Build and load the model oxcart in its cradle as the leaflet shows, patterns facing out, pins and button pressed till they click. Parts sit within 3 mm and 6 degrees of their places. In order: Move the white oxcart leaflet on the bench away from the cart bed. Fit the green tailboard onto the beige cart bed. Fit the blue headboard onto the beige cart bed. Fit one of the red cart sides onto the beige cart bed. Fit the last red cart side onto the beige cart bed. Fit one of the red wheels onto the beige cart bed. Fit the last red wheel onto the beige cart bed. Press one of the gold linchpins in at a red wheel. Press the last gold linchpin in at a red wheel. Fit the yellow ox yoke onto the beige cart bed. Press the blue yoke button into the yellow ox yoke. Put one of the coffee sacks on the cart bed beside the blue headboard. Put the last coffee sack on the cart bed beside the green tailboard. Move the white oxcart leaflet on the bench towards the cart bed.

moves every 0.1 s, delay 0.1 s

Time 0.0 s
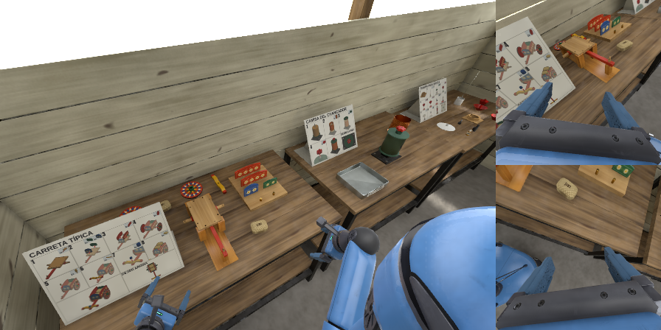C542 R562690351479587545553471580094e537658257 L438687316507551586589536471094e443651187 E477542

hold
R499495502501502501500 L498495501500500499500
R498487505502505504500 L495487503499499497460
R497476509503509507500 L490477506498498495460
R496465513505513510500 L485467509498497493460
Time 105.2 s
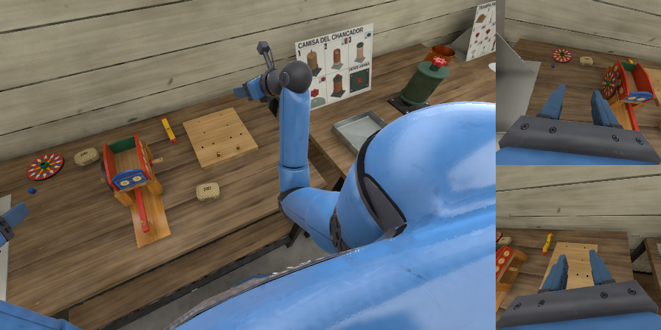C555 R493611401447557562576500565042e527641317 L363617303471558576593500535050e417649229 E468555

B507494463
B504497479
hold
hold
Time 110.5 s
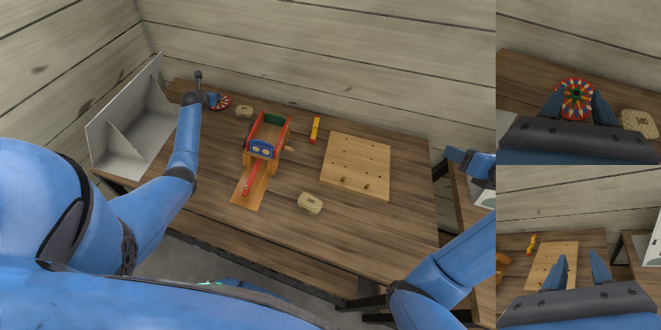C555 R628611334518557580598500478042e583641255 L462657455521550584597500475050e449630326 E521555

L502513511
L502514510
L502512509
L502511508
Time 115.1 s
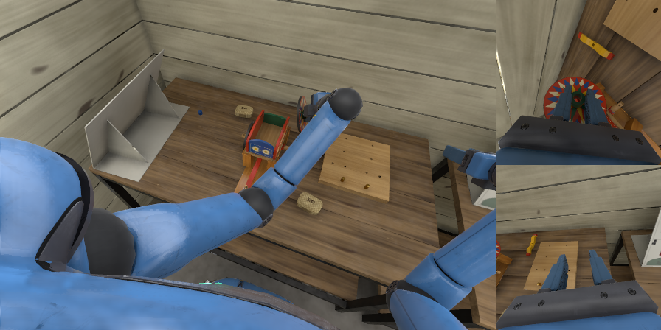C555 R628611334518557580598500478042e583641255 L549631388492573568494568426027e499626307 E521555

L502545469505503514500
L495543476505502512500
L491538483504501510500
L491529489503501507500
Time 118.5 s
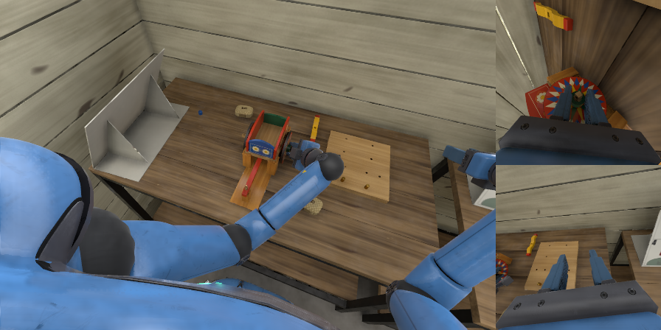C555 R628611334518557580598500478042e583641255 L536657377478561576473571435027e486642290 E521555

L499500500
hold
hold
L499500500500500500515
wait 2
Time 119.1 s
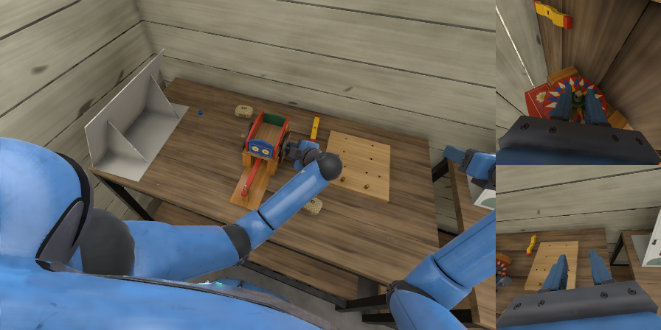C555 R628611334518557580598500478042e583641255 L536657377478561576473571435026e485643289 E521555

hold
hold
hold
hold
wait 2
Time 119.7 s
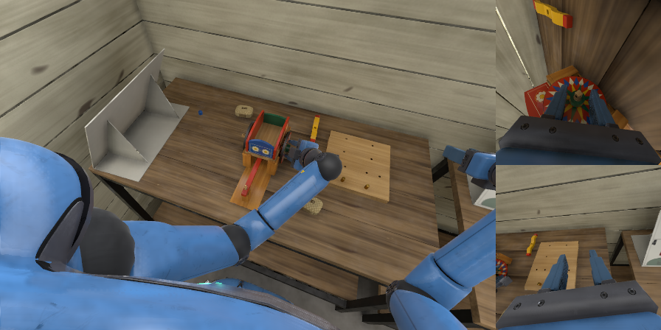C555 R628611334518557580598500478042e583641255 L536658377478561576473571435041e485643289 E521555

R494505501500498500500 L504496495
R487511502500495500494 L509492489
R479518504500492500500 L511489484
R472524505500490500500 L510489482499500497500
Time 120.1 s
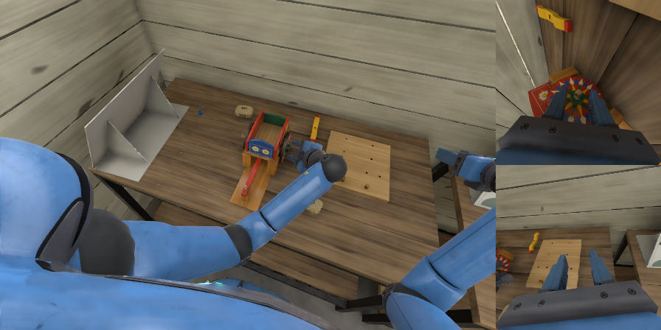C555 R625614335514557581599500484042e581642254 L538655374478561576473571435041e486642289 E521555

R465530506500487500504 L505491482495500490500
R460534507500485500500 L500492482492500484500
R457536508500484500500 L498492480490500479500
R457537508500484500500 L497490477488500476500
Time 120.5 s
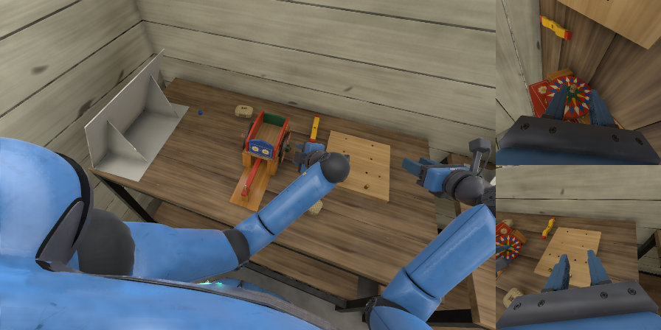C555 R609628339497557582600500504036e572647248 L540651366490571570486569429041e485643287 E521555

R457537507500484500500 L498489475487500475500
R459536506500485500500 L498489475488500474500
R464533505500487500500 L498488476488501474500
R469527504500489500500 L498487476487501474500
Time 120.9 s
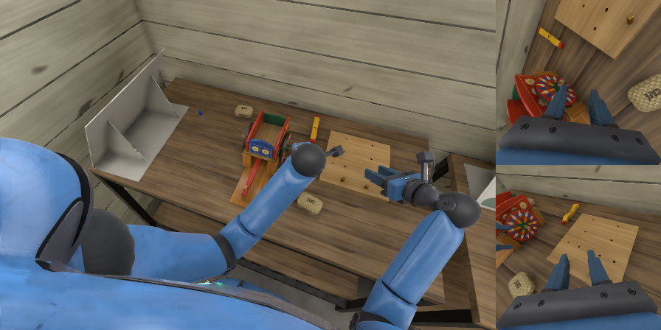C555 R590645342478558579596500527036e562651242 L539646355520581555509554417041e477647285 E521555

R477519503500491500500 L498487475487500474500
R485513502500494501500 L498487475487500474500
R493507501500497501500 L498485475488501474500
L498485476488501475500
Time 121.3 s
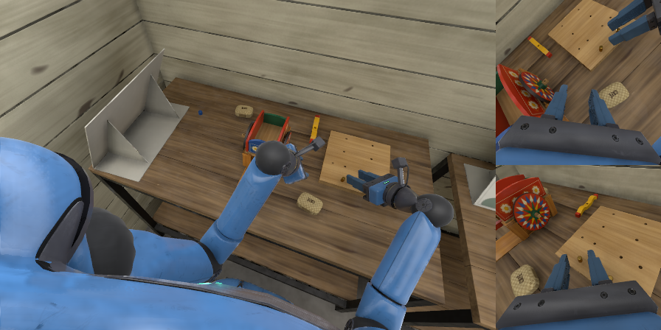C555 R581653344469557576592500538036e559652239 L538640344552576539525529408041e467650282 E521555

L498486479489501477500
R500499500 L498488482491500481500
L499491487493500486500
L499494491495501490500
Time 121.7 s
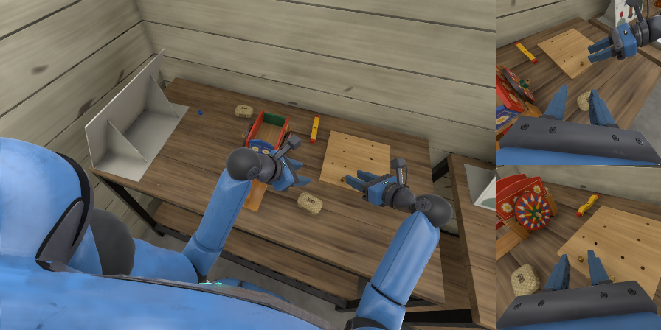C555 R581653344468557576592500539036e559652239 L536634335574561527531505405041e457653274 E521555

L499497496
L500499499
hold
hold
R499505503 L500500500500500499500
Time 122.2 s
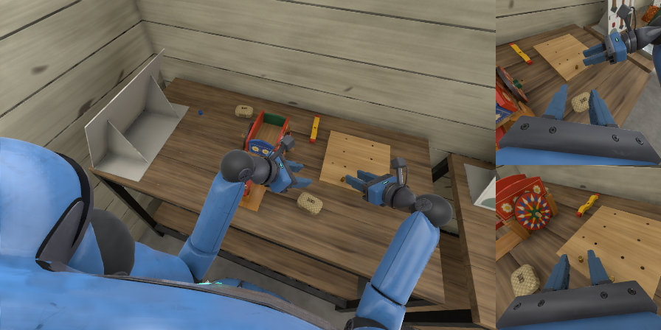C555 R581653344468557576592500538036e559652239 L536633333578558525530500405041e455653272 E521555

R497512507
R496515508
R497515508
R497513507
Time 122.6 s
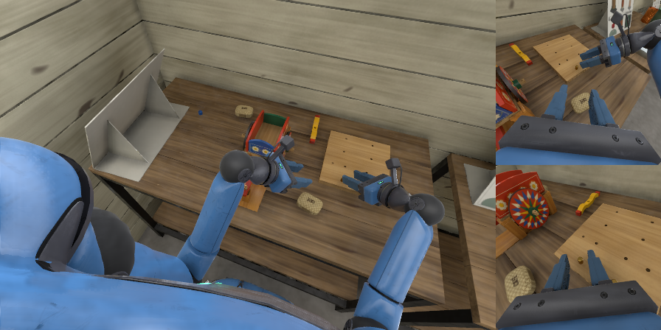C555 R580657346468557576592500539036e559652239 L536633333578557525530500405041e454653272 E521555

R497512507
R497511506
R498509505
R499505503
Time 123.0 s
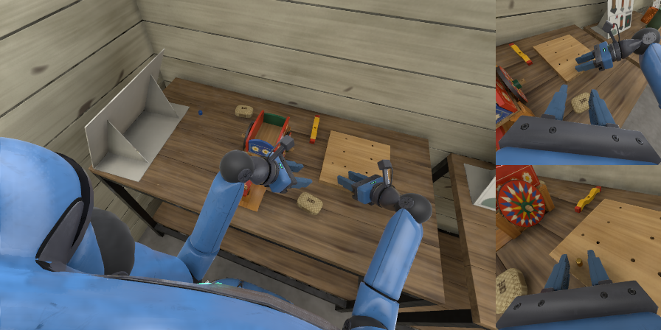C555 R579663350468557575592500539036e558652240 L536633333578557525530500405041e454653272 E521555

hold
hold
R500500500500500500464
R500500500
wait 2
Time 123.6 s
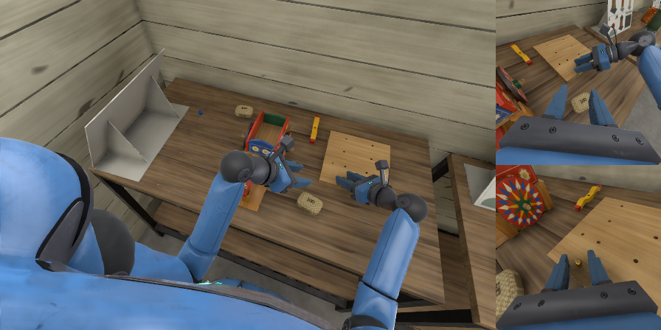C555 R579664350468557576592500539036e558652240 L536633333578557525530500405041e454653272 E521555

hold
hold
hold
hold
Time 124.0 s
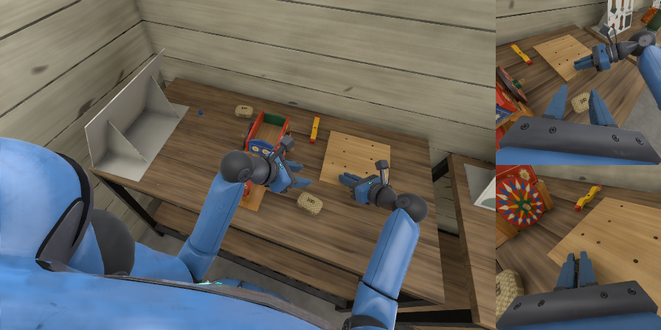C555 R579664350468557576592500539010e558652240 L536633333578557525530500405041e454653272 E521555

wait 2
R500494500
R500488500
R499485500
R496486502500498500500
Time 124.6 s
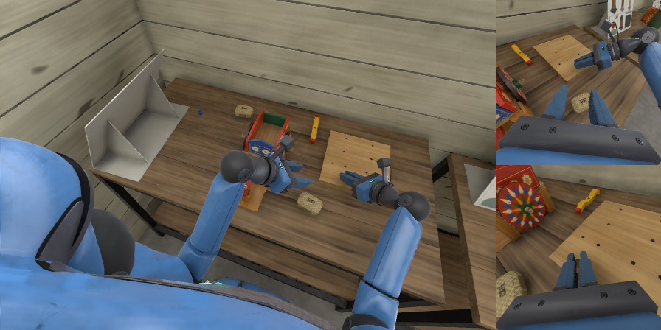C555 R579661350468557576592500538010e559652240 L536633333578557525530500405041e454653272 E521555

R489488506500493500500
R481489512500487500500
R471488519500480500500
R464486523500476500500
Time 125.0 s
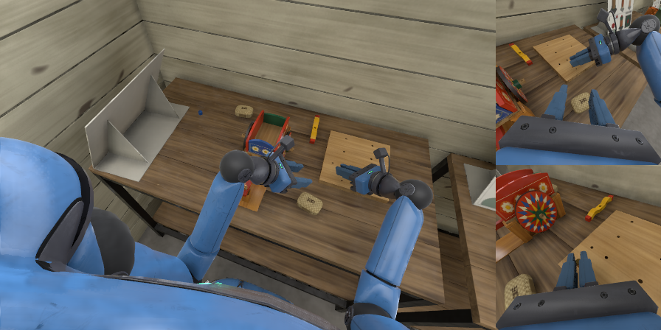C555 R572655355458557570586500551010e561650246 L536633333578557525530500405041e454653272 E521555

R460483525500473500500
R459482525500472500500
R463484522500474500500
R469486518500478500500
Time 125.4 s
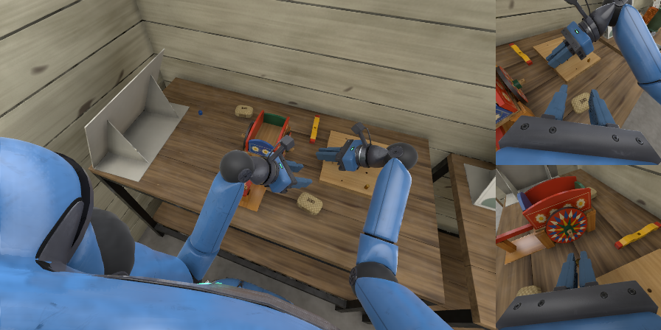C555 R555648366433557547558500582010e566642265 L536633333578557525530500405041e454653271 E521555

R477489513500484500500
R485493509500490500500
R492497504500495500500
hold
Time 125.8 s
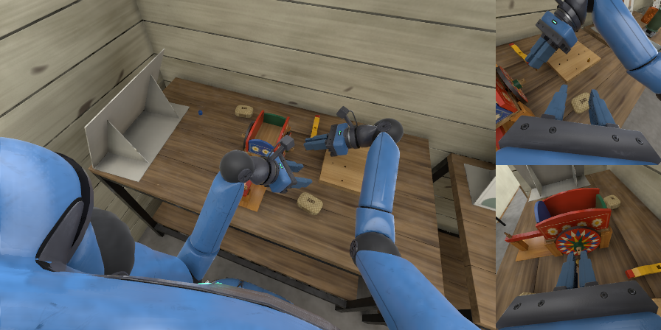C555 R546645372424557531539500592010e567632279 L536633333578557525530500405041e454653271 E521555

R501499500
R501499500
hold
hold
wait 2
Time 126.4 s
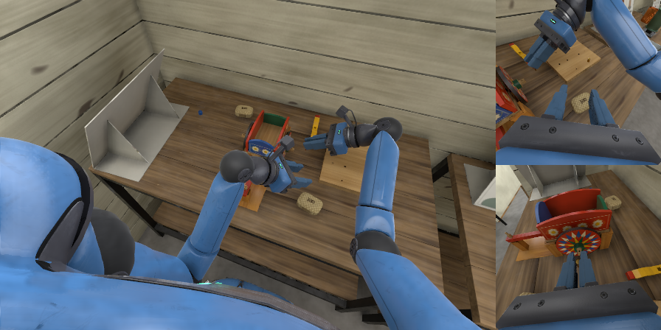C555 R546644372424558531538500592010e567632280 L536633333578557525530500405041e454653272 E521555

hold
R494501502
R487503505
R482504507
R481504508
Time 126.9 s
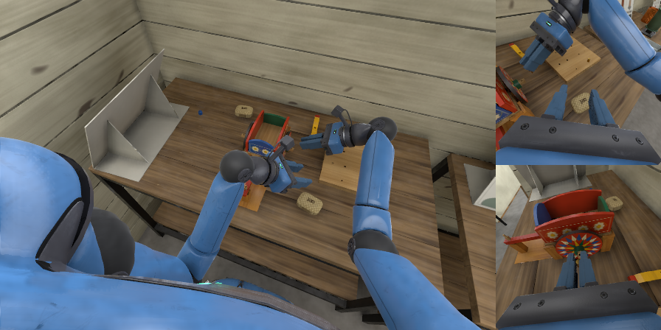C555 R542645373424557531538500592010e565632281 L536633333578557525530500405041e454653272 E521555

R482503507
R485503505
R492502502
R498500501
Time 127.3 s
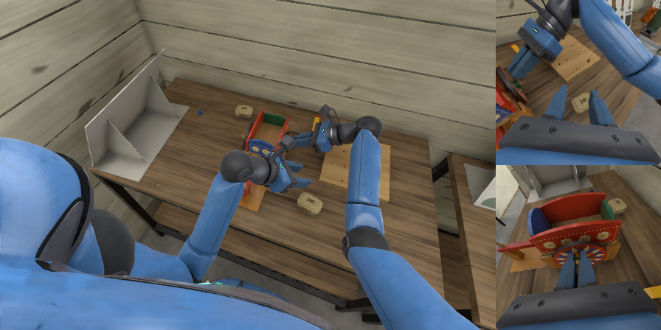C555 R535647376424558531538500592010e562631282 L536633333578557525530500405041e454653272 E521555

hold
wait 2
R500501499
R500503499
R500504500
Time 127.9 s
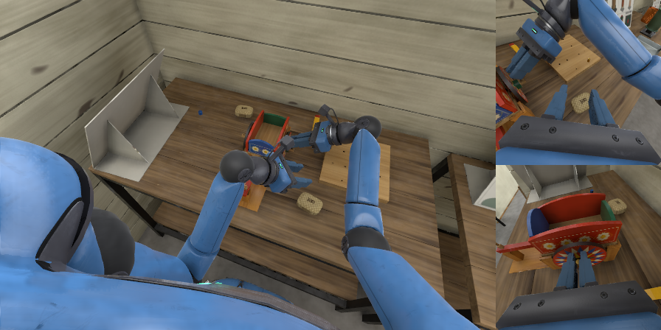C555 R535647376424558531538500592010e562631282 L536633333578557525530500405041e454653272 E521555

R500504500
R500505500
R500506500
R500505500
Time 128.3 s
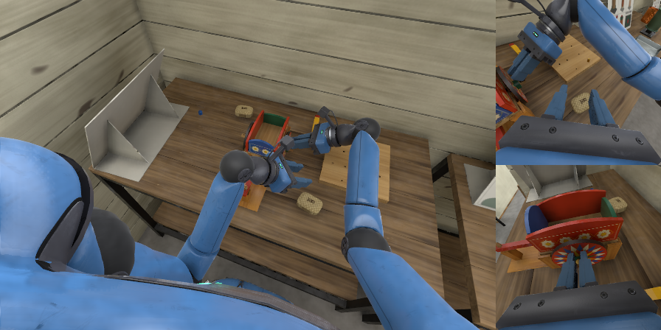C555 R535649376424557531538500592010e562631282 L536633333578557525530500405041e454653272 E521555

hold
hold
R499502500
R499503500
R499504500
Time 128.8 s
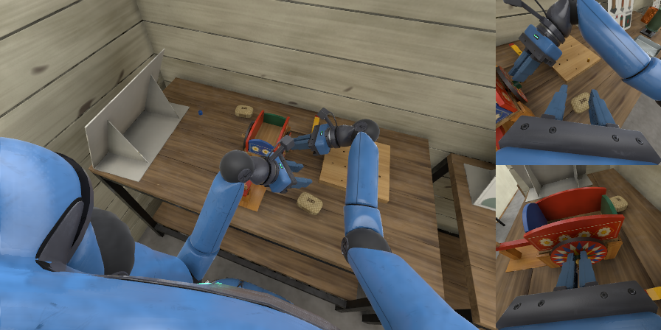C555 R535650377424557531538500592010e562632282 L536633333578557525530500405041e454653272 E521555

R500506500
R500506500
R500505500500500499500
hold
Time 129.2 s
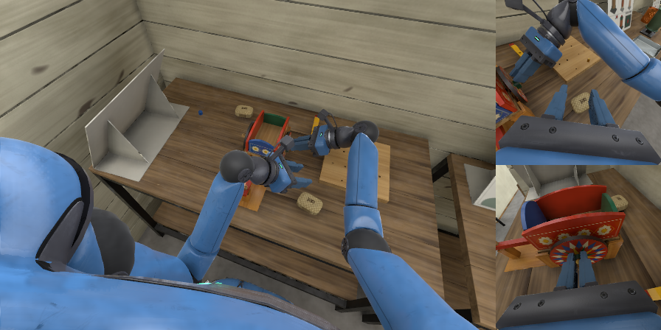C555 R535651377424557531538500592010e562632282 L536633333578557525530500405041e454653272 E521555

hold
R499501500
R499500500500500500515
R500500500500500500513
hold
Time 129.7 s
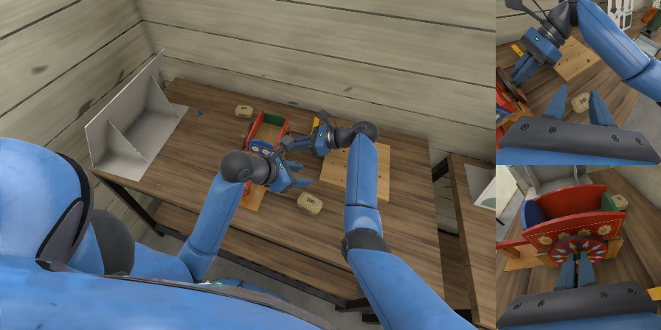C555 R535651376424557532538499592010e562632281 L536633333578557525530500405041e454653272 E521555

hold
hold
hold
hold
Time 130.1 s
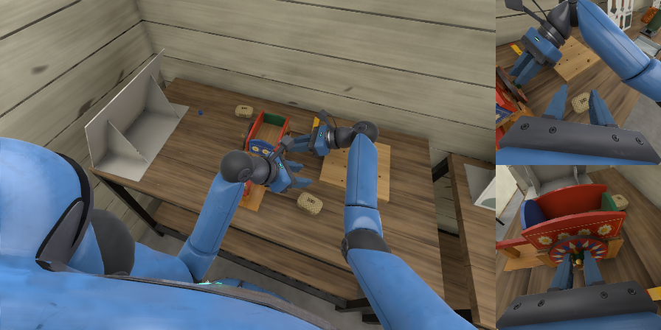C555 R535651376424557532538499592023e562632281 L536633333578557525530500405041e454653272 E521555

hold
R503493498
R507486497
R511481495
R513478495500501500500
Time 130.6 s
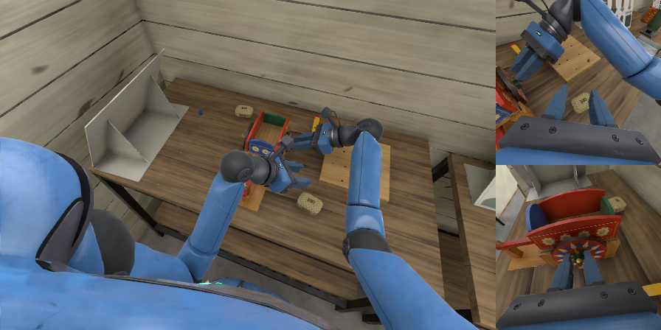C555 R537648375425557532538499592023e563632281 L536633333578557525530500405041e454653272 E521555

R517476495500505500500
R521474494500511500500 L501500500
R528469492499517500500 L507502501500501500500
R534463491500521500500 L514505502500503500500
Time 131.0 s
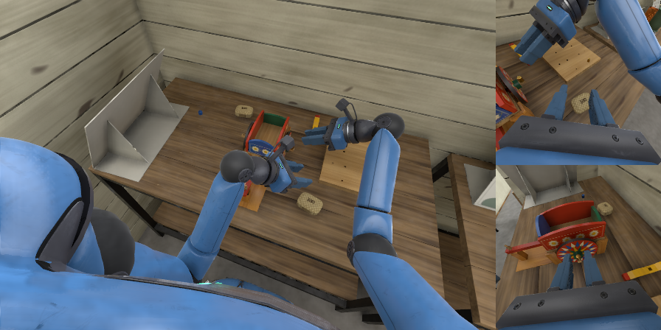C555 R546636373429558541549499587023e565633279 L537634333579557524530500405041e454653271 E521555

R537460491500523500500 L524508504500505499500
R538459491500524501500 L532511506500507498494
R539458491500525501500 L540514507500509498500
R538459490500525500500 L546516508501511498500
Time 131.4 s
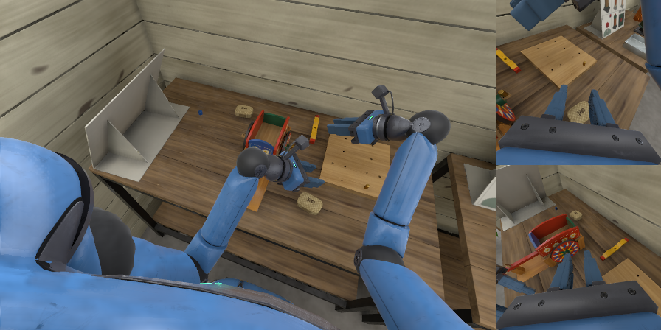C555 R563618368448557563577500564023e569636274 L549638336581556517521499402040e458653276 E521555

R538459489500524500500 L549517509501511498500
R539460489500523500500 L550517509500511497500
R535464490500521500500 L550517509500512497500
R529470492500518500500 L548517509501511498500
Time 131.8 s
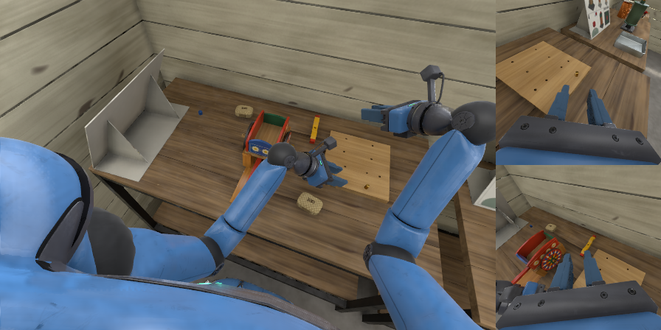C555 R580600363474557578595500531023e574633276 L571646339585553503504499400035e468649285 E521555

R521478494500513500500 L542515508501509498500
R514485496500509500500 L534512506500508498500
R507492498500505499500 L525509504500506498500
R502497499 L517506503500504499500
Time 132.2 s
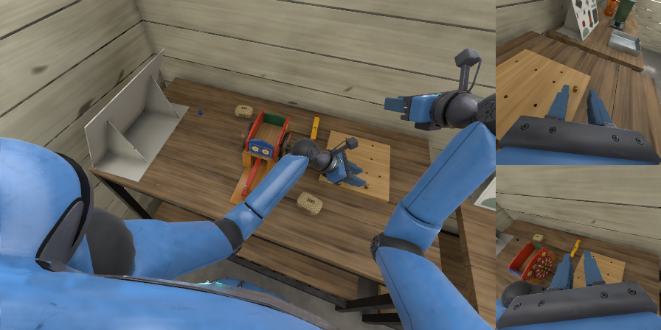C555 R588591360489557581599500514023e577629279 L588652342586551491490500401035e480643293 E521555

L509502502
hold
hold
L499500499
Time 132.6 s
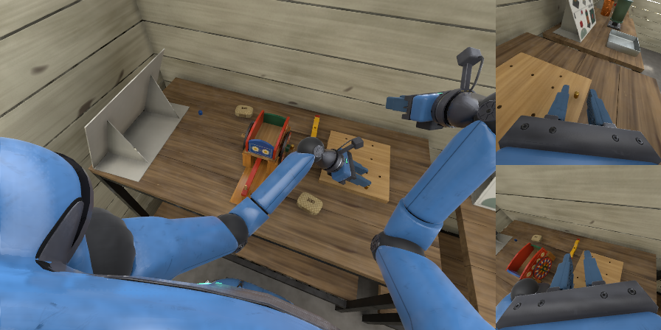C555 R588591360490557581599499513023e577629279 L592653342586550489487500401035e484641296 E521555

hold
L500500500
hold
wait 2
L504505500
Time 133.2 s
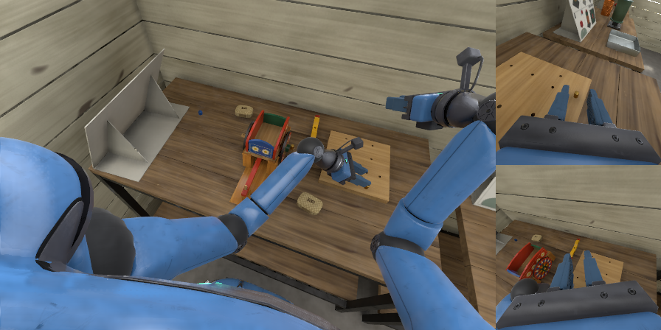C555 R588591360489557581599499513023e577629279 L592653342586550489487500401035e483641296 E521555

L508511499
L510513498
L510514499
L509513499
